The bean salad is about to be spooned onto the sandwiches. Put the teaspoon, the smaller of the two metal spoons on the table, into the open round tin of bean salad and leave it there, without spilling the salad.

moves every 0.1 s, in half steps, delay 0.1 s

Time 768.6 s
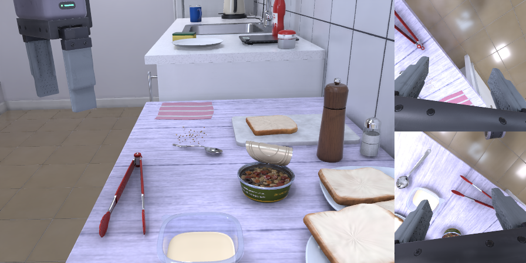C522 R456536366500600500431500572094e428467301 L425521450500600500431500572094e368492486

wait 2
R504500501502502501500
R512500503504506499500e505512495
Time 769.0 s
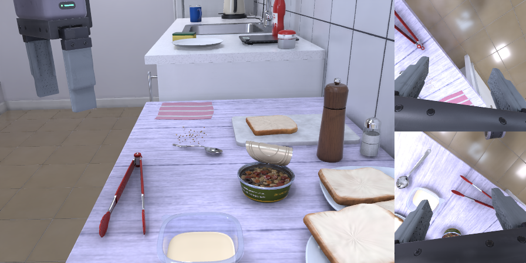C522 R456536366500600500431500572094e428467301 L425521450500600500431500572094e368492486

R519500505506510500500e511522490
R526502505508512500500e515528490
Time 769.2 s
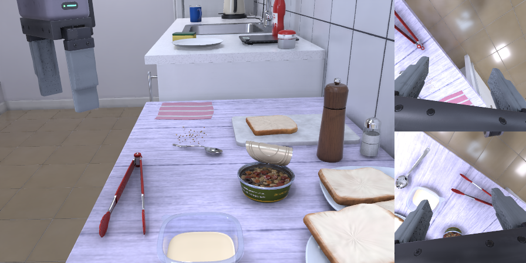C522 R458536366500600502433499574094e428468301 L425521450500600500431500572094e368492486

R533504507510516501500e520536489
R541506509511520499500e524544488
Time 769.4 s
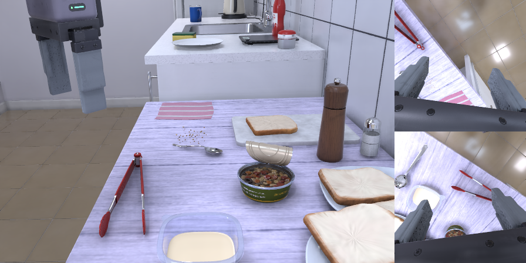C522 R460536367500600505436496577094e430471300 L425521450500600500431500572094e368492486

R547510510513522499500e528552489
R551512511514526502500e531558492
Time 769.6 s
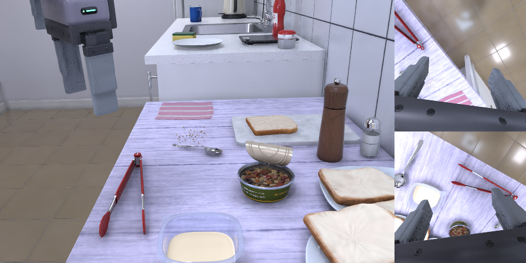C522 R465537368501600509442493581094e432475299 L425521450500600500431500572094e368492486

R555516513515528504500e535564495
R557524517515530506500e537568500
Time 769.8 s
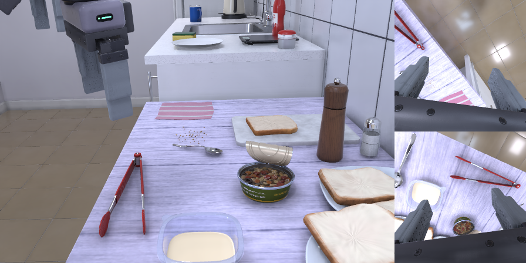C522 R470538369501599514451488586094e435481298 L425521450500600500431500572094e368492486

R558530522514532508500e543576509
R559536526512534509500e545582516
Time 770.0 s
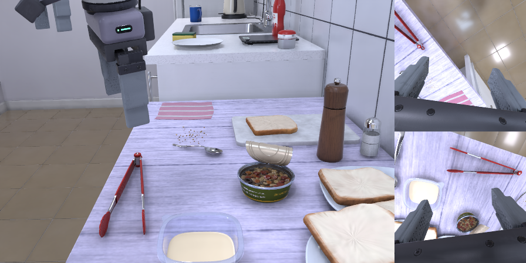C522 R476541371500598520461482590094e439488298 L425521450500600500431500572094e368492486

R559542534510534511500e549582527
R557548542507534512500
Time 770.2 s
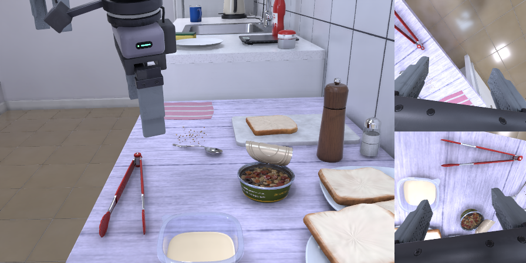C522 R483545374499597524473477593094e444497299 L425521450500600500431500572094e368492486

R553554551507534514500e552578547
R546556560505534514500e547572558
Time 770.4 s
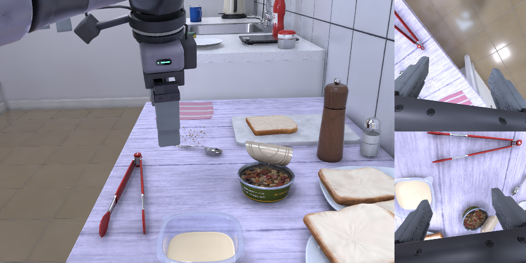C522 R488550379497596527486473595094e449506304 L425521450500600500431500572094e368492486

R540558569498530514500e547564571
R533560577494528515500
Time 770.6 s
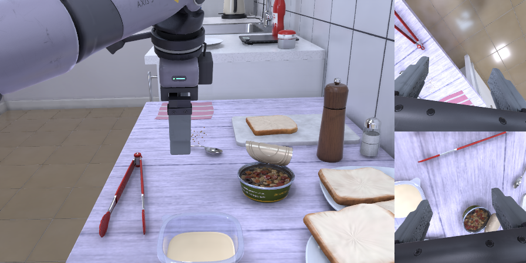C522 R493556386495596528499472596094e454513310 L425521450500600500431500572094e368492486

R526554588493528512500
R516550593491526510500
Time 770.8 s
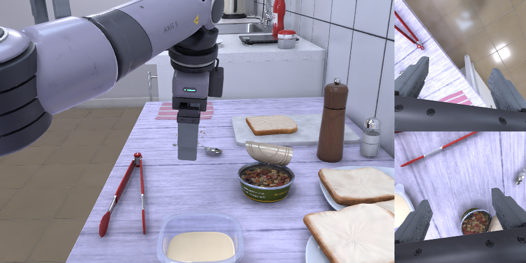C522 R496562394492596526510475596094e459520318 L425521450500600500431500572094e368492486

R510544596488524507500e530534603
R503538598484522504500e525520606
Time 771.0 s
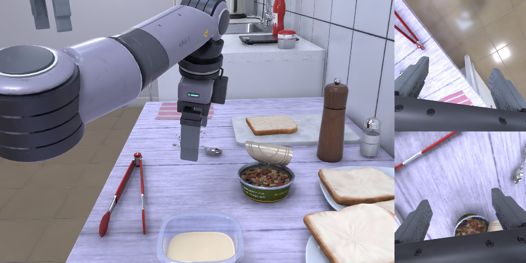C522 R497567404490597523519479596094e463526329 L425521450500600500431500572094e368492486

R498530599481520501500e520512613
R493522597480518497500e512506611
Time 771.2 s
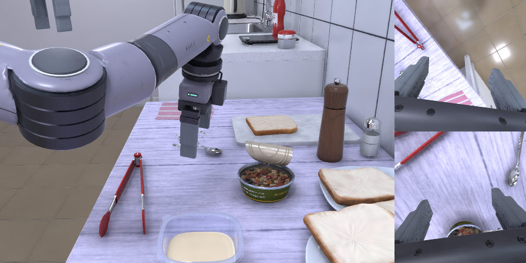C522 R497571414490598518527485595094e465528340 L425521450500600500431500572094e368492486

R489512594481516493500
R487504588482516491500
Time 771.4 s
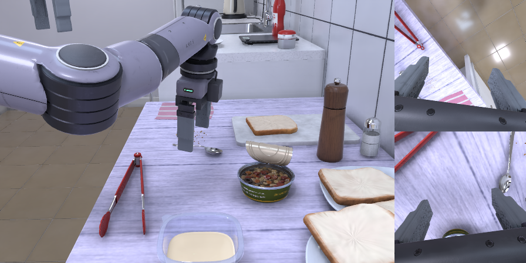C522 R496573424492599511533492594094e467529352 L425521450500600500431500572094e368492486

R484496583483516487500
R484490576483514485500
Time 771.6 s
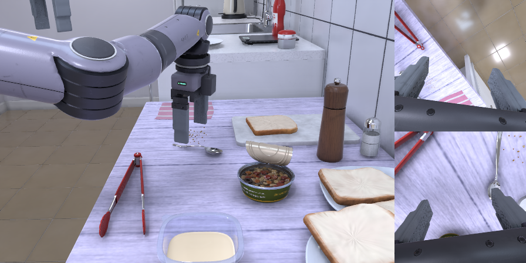C522 R495574433496600505538497592094e466528363 L425521450500600500431500572094e368492486

R484486568484512483500
R486482560486512482500
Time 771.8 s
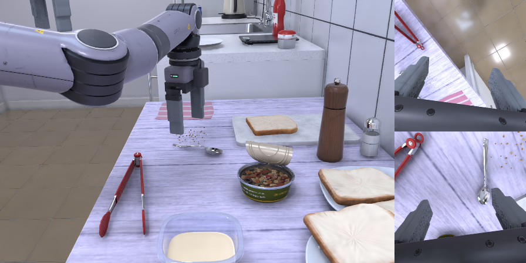C522 R493572441502600499543500590094e465527373 L425521450500600500431500572094e368492486

R486480554489512480500
R488478546490510483500e481474557
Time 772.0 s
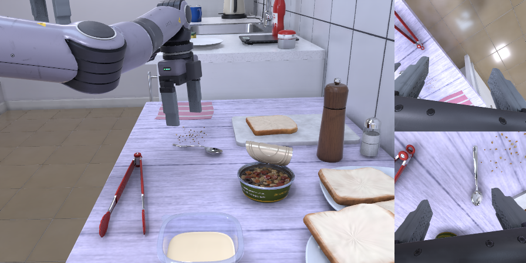C522 R491570447508599494547502588094e463525381 L425521450500600500431500572094e368492486

R490478539492508483500e483474547
R492480531493506486500
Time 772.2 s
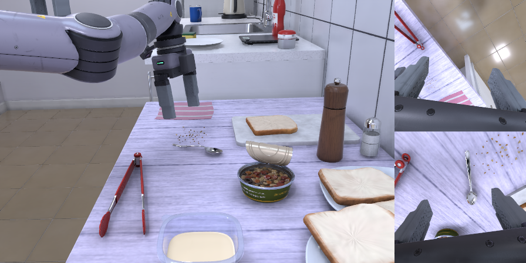C522 R490568451514598490550502587094e460522388 L425521450500600500431500572094e368492486

R491484525497504489500
R493488519498504491500
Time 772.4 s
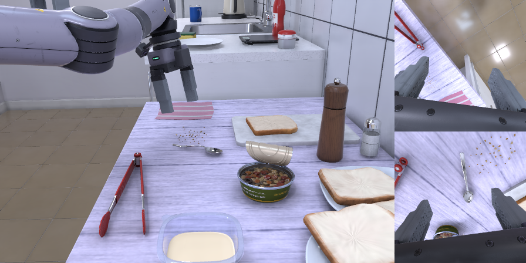C522 R489566454519597487552501586094e459520392 L425521450500600500431500572094e368492486

R495492511
R499496504499502498500
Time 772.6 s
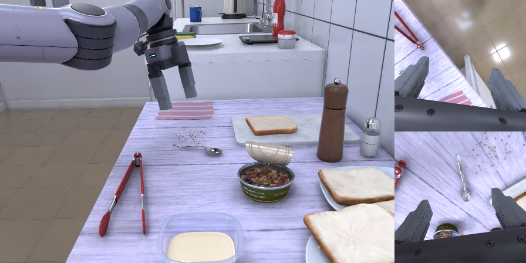C522 R488565456521597487553500585094e457519394 L425521450500600500431500572094e368492486

hold
R500500500
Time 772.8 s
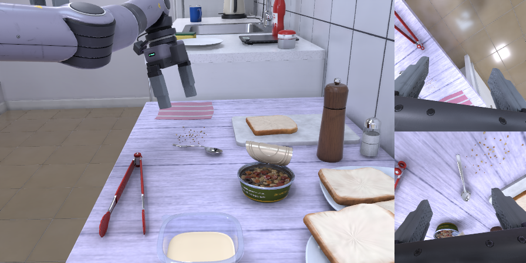C522 R488565456522597486554500584094e457519395 L425521450500600500431500572094e368492486

hold
R500500500500500500490
R500504500
R500508500500500500480
R500514500
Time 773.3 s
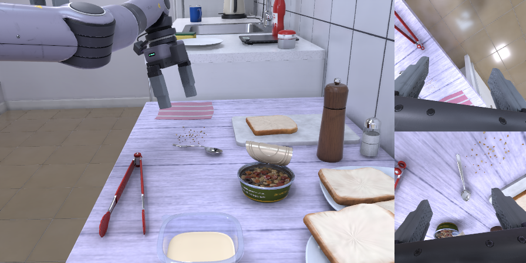C522 R488565456522597486554500584094e457519395 L425521450500600500431500572094e368492486

R499522502500500500470
R499530502
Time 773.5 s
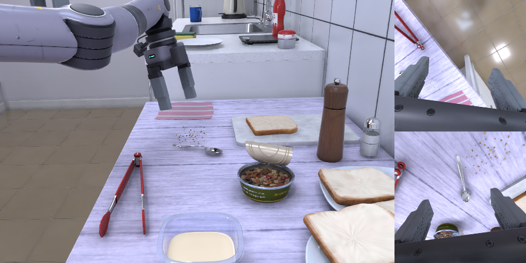C522 R488566456522597486554500584076e457519395 L425521450500600500431500572094e368492486

R501534502500498500490
R502538501
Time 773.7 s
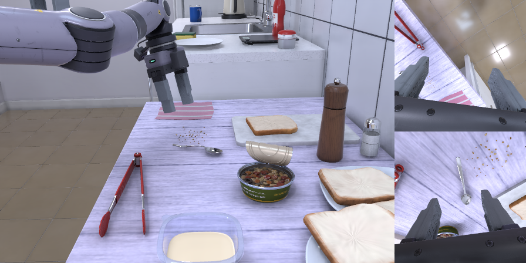C522 R488569457522597486554500584064e456521395 L425521450500600500431500572094e368492486

R499542502500500500490
R499542502
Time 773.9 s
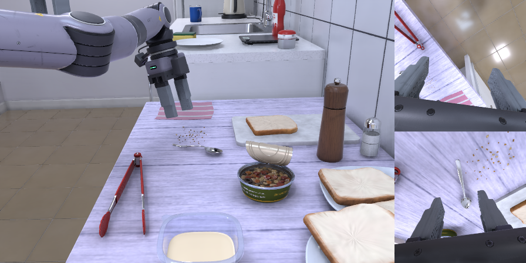C522 R488573457522597486553500585054e456523395 L425521450500600500431500572094e368492486

R501542502500500500490
R501540502
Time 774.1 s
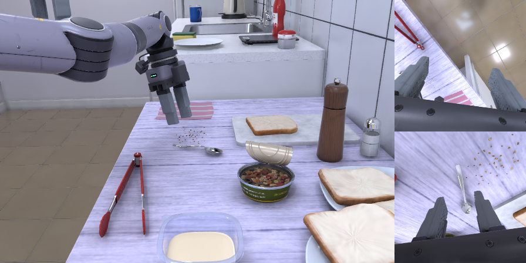C522 R488577457522597486553500585044e455525396 L425521450500600500431500572094e368492486

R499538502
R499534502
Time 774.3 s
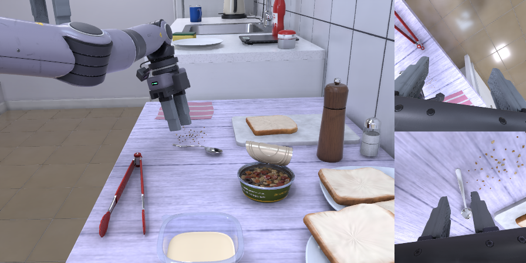C522 R488582457522597486553500585034e454526396 L425521450500600500431500572094e368492486

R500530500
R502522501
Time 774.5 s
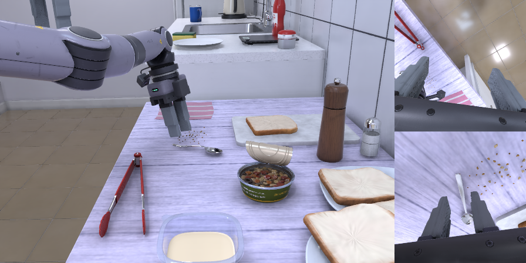C522 R488585457522597486553500585034e453528397 L425521450500600500431500572094e368492486

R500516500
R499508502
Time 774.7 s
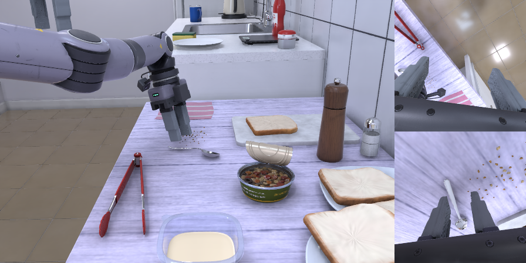C522 R488588457522597486553500585034e452529397 L425521450500600500431500572094e368492486

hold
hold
